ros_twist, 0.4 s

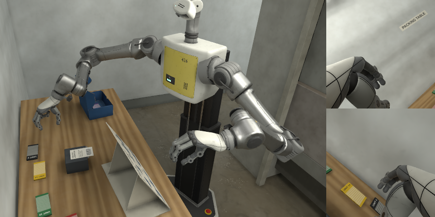R 662 -355 234, 0 0 -100, 96 -27 0, 65, tips 12 10 134, 26 91 135, 7 92 135, -11 44 71. L 543 398 441, 53 -37 -77, -63 44 -64, 34, tips 15 -26 134, 25 -76 136, 6 -76 135, -11 -76 131. Base. Camera 1069 823 1009, -62 -60 -50, -72 70 5

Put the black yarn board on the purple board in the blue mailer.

right_twist: {linear: {x: 0.048, y: -0.170, z: -0.111}, angular: {x: -0.01, y: 0.00, z: -0.18}}
right_gripper: {position: 0.066}
right_thumb: {thumb_x: 0.000, thumb_y: 0.000, thumb_z: 0.000}
right_index: {index_x: 0.000, index_y: 0.000, index_z: 0.000}
right_middle: {middle_x: 0.000, middle_y: 0.000, middle_z: 0.000}
right_ring: {ring_x: 0.000, ring_y: 0.000, ring_z: 0.000}
left_twist: {linear: {x: 0.000, y: -0.001, z: 0.000}, angular: {x: 0.00, y: 0.00, z: 0.00}}
left_gripper: {position: 0.034}
left_thumb: {thumb_x: 0.000, thumb_y: 0.000, thumb_z: 0.000}
left_index: {index_x: 0.000, index_y: 0.000, index_z: 0.000}
left_middle: {middle_x: 0.000, middle_y: 0.000, middle_z: 0.000}
left_ring: {ring_x: 0.000, ring_y: 0.000, ring_z: 0.000}
cmd_vel: {linear: {x: 0.000, y: 0.000}, angular: {z: 0.000}}
